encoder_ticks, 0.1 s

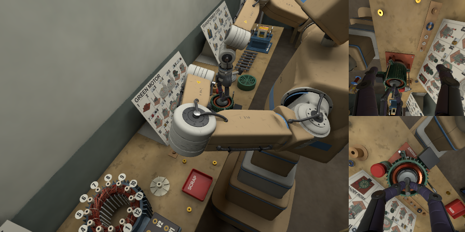R joints 117 -11 -111 96 -62 23 63, 316 -4 171, -1 0 -100, -71 71 1, 4, tips 0 -9 146, 0 12 146. L joints 112 43 -104 124 -62 12 4, 347 174 201, 6 -33 -94, 98 18 0, 126, tips 0 75 146, 0 -74 147. Torso joints 540. Base. Camera 124 692 862, 38 -54 -76, -87 -48 -9
3375,1927,791,3137,1344,2309,2759,4,0,-9,146,0,12,146,3321,2538,863,3459,1345,2184,2098,126,0,75,146,0,-74,147,540,0,0,2048

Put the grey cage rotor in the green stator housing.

3367,1927,786,3138,1346,2300,2759,0,0,12,134,0,-20,127,3320,2538,863,3459,1346,2184,2098,126,0,75,146,0,-74,147,541,0,0,2048
